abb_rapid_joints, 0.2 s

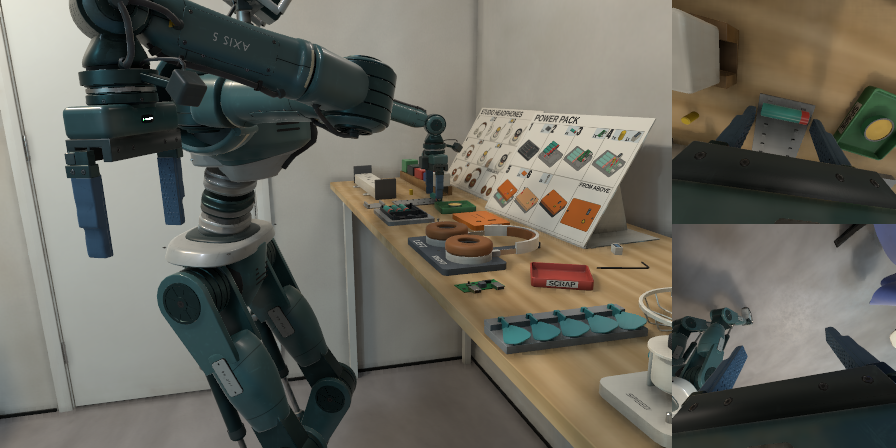R joints 88 18 72 113 84 107 48, 164 -571 1075, 0 0 -100, 0 -100 0, 110. L joints 73 91 -94 77 95 -70 11, 334 631 879, 0 0 -100, 43 -90 0, 76. Torso joints 419. Base. Camera 499 -1011 1200, -28 93 -24, 96 27 -4
T_ROB_R: MoveAbsJ [88.2,18.3,72.3,112.7,84.4,107.5,48.4], vmax, fine, tool0;
T_ROB_R: g_MoveTo 110.0;
T_ROB_L: MoveAbsJ [73.4,90.5,-94.0,76.7,95.0,-70.1,10.9], vmax, fine, tool0;
T_ROB_L: g_MoveTo 76.0;
Set_torso [419.3];
Set_base [0.0,0.0,0.0];

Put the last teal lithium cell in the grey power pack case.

T_ROB_L: g_MoveTo 36.0;
Set_base [0.0,-0.1,0.0];
